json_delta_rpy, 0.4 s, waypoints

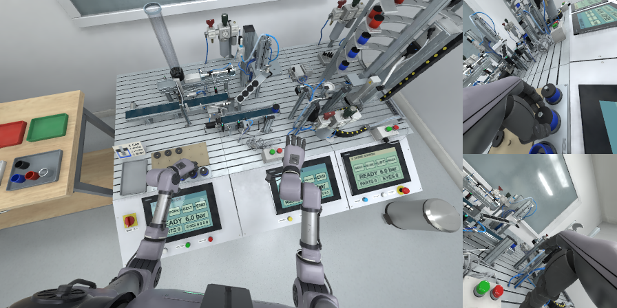R 523 -217 211, 56 -21 -80, 82 -2 57, 96, tips 15 -12 123, 26 105 124, 5 106 125, -16 106 122, -40 102 103. L 410 239 48, 2 -1 -100, -81 58 -2, 31, tips 15 -24 124, 23 -70 125, 5 -70 125, -12 -43 55, -28 -40 51. Base. Camera 216 6 886, 36 4 -93, 11 -99 0

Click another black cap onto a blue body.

{"left": {"position": {"x": -0.8, "y": 0.0, "z": -4.1}, "grip": 0.17, "thumb": {"thumb_x": 1.3, "thumb_y": -13.7, "thumb_z": -3.0}, "index": {"index_x": -0.9, "index_y": 8.2, "index_z": -1.8}, "middle": {"middle_x": 0.0, "middle_y": 6.0, "middle_z": -1.7}, "ring": {"ring_x": 0.2, "ring_y": -0.1, "ring_z": 0.0}, "little": {"little_x": 0.2, "little_y": -0.1, "little_z": -0.1}}, "base": {"forward": -0.1, "left": 0.2, "turn_left": 0.0}}
